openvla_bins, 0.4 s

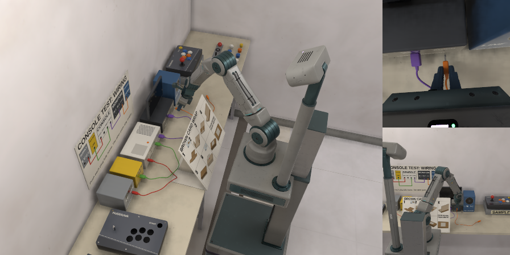R -73 -119 2113, -36 57 74, 28 -69 67, 11. Base. Camera 1505, 1 -69 -72

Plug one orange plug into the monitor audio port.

126 131 131 128 128 128 12 128 128 128
